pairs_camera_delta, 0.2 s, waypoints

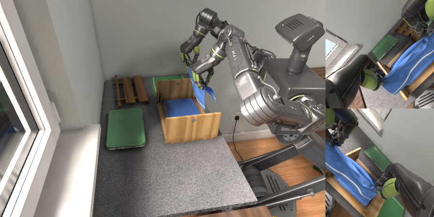R 134 -208 1077, 12 79 60, -91 32 -25, 0, tips 14 33 124, 18 44 123, 4 46 125, -13 47 122, -27 49 109. L 163 -101 928, 12 80 59, 99 -5 -14, 0, tips 17 -32 124, 22 -45 124, 4 -42 123, -13 -47 122, -28 -49 110. Base. Camera 763, -1 -81 -59

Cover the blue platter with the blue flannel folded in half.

R: position x=-1 y=-18 z=+41 rotation rx=-0.1 ry=-1.0 rz=+2.4 thumb thumb_x=+4 thumb_y=+20 thumb_z=-7 index index_x=+2 index_y=-9 index_z=-4 middle middle_x=+0 middle_y=-6 middle_z=-3 ring ring_x=+0 ring_y=+1 ring_z=+0 little little_x=+0 little_y=+0 little_z=+0 | L: position x=+0 y=-18 z=+41 rotation rx=+0.0 ry=-1.4 rz=+2.1 thumb thumb_x=+0 thumb_y=-20 thumb_z=-7 index index_x=-3 index_y=+10 index_z=-5 middle middle_x=+0 middle_y=+1 middle_z=-1 little little_x=+0 little_y=-1 little_z=+0 | base forward=+0 left=+0 turn_left=+0.0
